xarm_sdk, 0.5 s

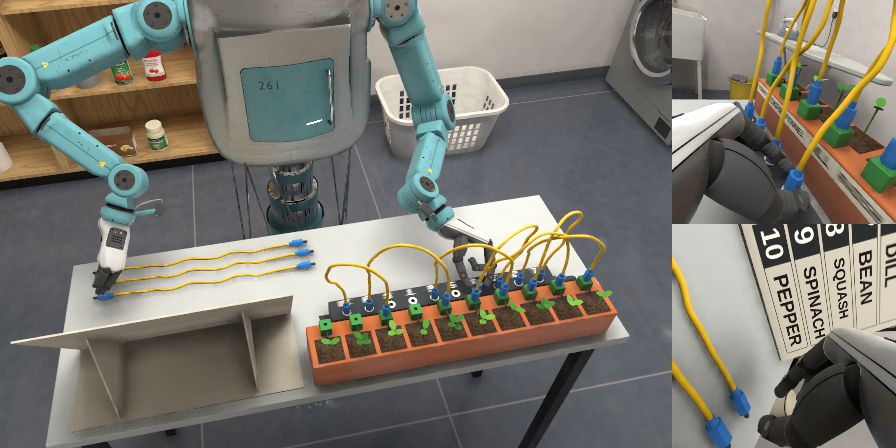R 391 -450 54, 3 -57 -82, 100 1 3, 12, tips 15 27 124, 16 66 125, 6 43 74. L 550 312 50, 81 -11 -57, -15 -99 -2, 11, tips 16 -28 124, 15 -66 126, 7 -44 74. Base. Camera 1203 -108 987, -68 13 -72, 20 98 -1
right.set_servo_cartesian([391.3, -450.3, 54.1, 178.2, 34.9, 89.8])
right.set_gripper_position(106)
right.move_thumb(15.1, 27.3, 123.9)
right.move_index(15.5, 65.5, 125.3)
right.move_middle(6.4, 43.1, 74.1)
left.set_servo_cartesian([549.7, 311.9, 50.0, -178.1, -55.1, -10.3])
left.set_gripper_position(99)
left.move_thumb(15.5, -28.4, 124.5)
left.move_index(15.4, -65.6, 125.7)
left.move_middle(6.7, -43.6, 73.9)
base.move(0.0, 0.0, 0.0)

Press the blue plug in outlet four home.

right.set_servo_cartesian([391.1, -450.1, 54.1, 178.2, 35.0, 89.8])
right.set_gripper_position(108)
right.move_thumb(15.4, 27.2, 123.8)
right.move_index(15.4, 65.7, 125.3)
right.move_middle(6.1, 43.4, 73.6)
left.set_servo_cartesian([549.3, 311.0, 49.9, -178.1, -55.1, -10.3])
left.set_gripper_position(4)
left.move_thumb(14.9, -37.1, 124.5)
left.move_index(15.4, -60.9, 125.1)
left.move_middle(6.6, -43.6, 74.1)
base.move(0.0, 0.1, 0.0)
